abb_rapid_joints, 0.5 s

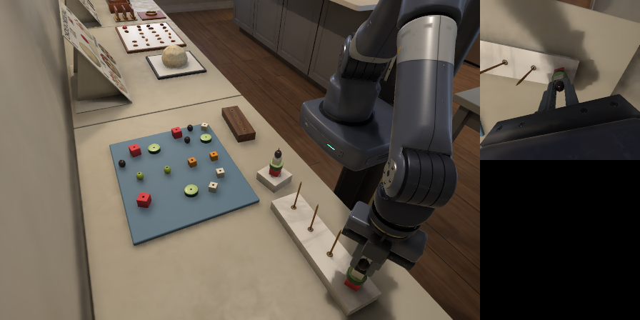R joints -53 50 76 0 55 25, 371 413 101, 0 0 -100, -48 88 0, 18. Torso joints 530. Base. Camera 714 554 590, -35 -66 -66, -90 43 5
MoveAbsJ [-53.0,49.7,75.6,0.1,54.7,24.5], vmax, fine, tool0;
g_MoveTo 18.2;
Set_torso [530.0];
Set_base [0.0,0.0,0.0];

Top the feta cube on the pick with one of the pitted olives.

MoveAbsJ [-52.9,49.9,75.5,0.1,54.5,24.5], vmax, fine, tool0;
g_MoveTo 15.4;
